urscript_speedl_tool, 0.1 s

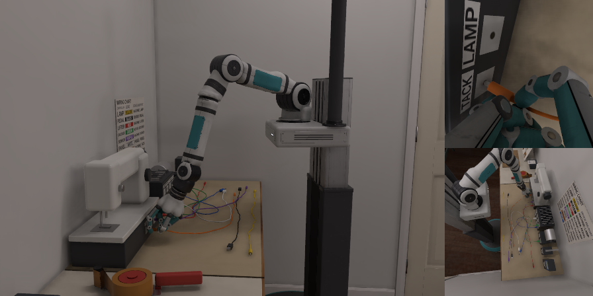R -239 528 1382, -47 88 -2, 65 33 -68, 22, tips 0 25 113, 8 -4 130, -16 -19 81, -6 6 129, -27 -8 147. Base. Camera 561, 0 15 99, 100 0 0

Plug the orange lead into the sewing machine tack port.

speedl(in_tool([-0.008, -0.019, 0.011, 0.00, 0.00, 0.00]), a=5)
rq_move(225)
set_thumb([0.000, 0.000, 0.000])
set_index([0.000, 0.000, 0.000])
set_middle([0.000, 0.000, 0.000])
set_ring([0.000, 0.000, 0.000])
set_little([0.000, 0.000, 0.000])
set_base([0.000, 0.000, 0.00])
